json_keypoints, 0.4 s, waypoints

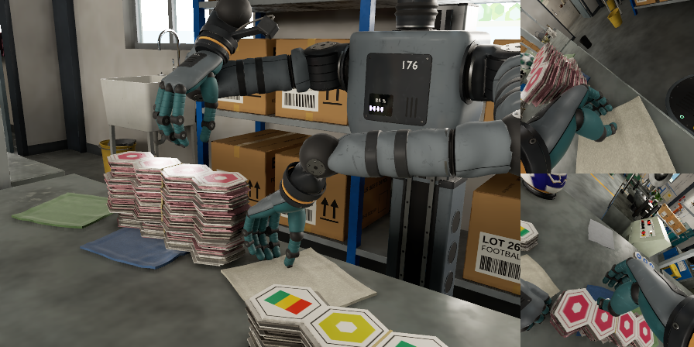R 433 -198 217, 0 0 -100, 100 -9 0, 30, tips 15 25 124, 21 69 126, 4 69 125, -12 70 122, -27 72 109. L 356 -75 16, 1 0 -100, 24 97 0, 24, tips 15 -27 124, 21 -66 125, 4 -66 125, -12 -67 122, -27 -70 109. Camera 960 382 369, -74 -62 -27, -64 77 0
{"right": {"points": [433.7, -198.4, 336.8, 408.5, -196.1, 216.9, 458.0, -200.5, 216.7], "thumb": [15.1, 24.7, 124.5], "index": [21.0, 69.3, 125.6], "middle": [4.0, 69.3, 125.2], "ring": [-12.4, 69.7, 121.7], "little": [-27.4, 71.7, 109.3]}, "left": {"points": [355.1, -74.9, 136.2, 361.3, -53.7, 16.2, 350.5, -96.5, 16.2], "thumb": [15.3, -27.0, 124.4], "index": [21.0, -66.5, 125.4], "middle": [4.1, -66.0, 125.1], "ring": [-12.5, -67.3, 121.6], "little": [-27.4, -69.7, 109.3]}}

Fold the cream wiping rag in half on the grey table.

{"right": {"points": [434.4, -198.8, 336.3, 409.0, -196.4, 216.4, 458.6, -200.8, 216.2], "thumb": [15.3, 24.3, 124.5], "index": [20.9, 69.5, 125.7], "middle": [4.1, 68.9, 125.4], "ring": [-12.5, 69.6, 121.8], "little": [-27.2, 72.1, 109.5]}, "left": {"points": [355.1, -74.5, 132.8, 359.9, -57.6, 12.8, 351.4, -91.2, 12.8], "thumb": [15.3, -32.1, 124.4], "index": [21.0, -61.5, 125.4], "middle": [4.1, -62.2, 125.8], "ring": [-12.5, -62.3, 121.6], "little": [-27.4, -64.7, 109.3]}}
